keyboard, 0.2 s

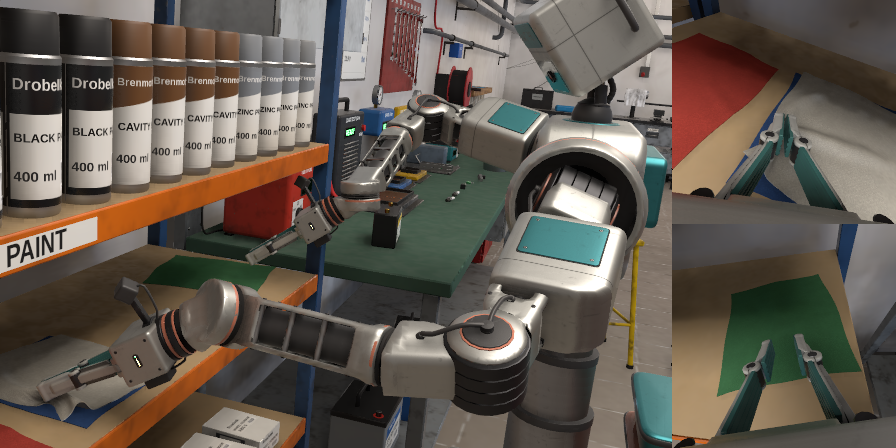R -134 448 1559, -80 59 9, 11 0 99, 29. L -342 476 929, -87 49 5, 6 0 100, 2. Camera 1424, 2 23 97, 100 -9 0

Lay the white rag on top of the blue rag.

L> r2 z17
